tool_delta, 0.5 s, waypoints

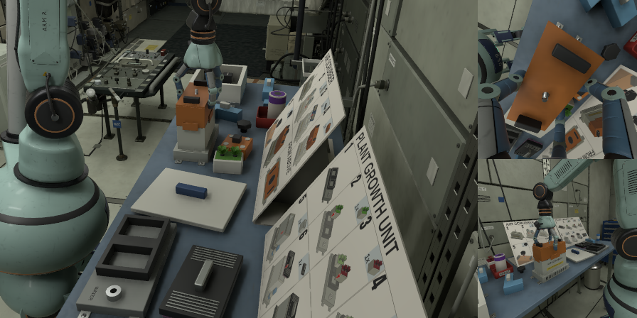R -77 430 1031, 0 100 0, 99 0 -12, 72, tips 0 -59 146, 28 23 145, -28 23 146. Base. Camera 573, 2 51 86, 100 -3 0

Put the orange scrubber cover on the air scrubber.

R500500502500500500513t500492500i510505500m490505500 B500500500
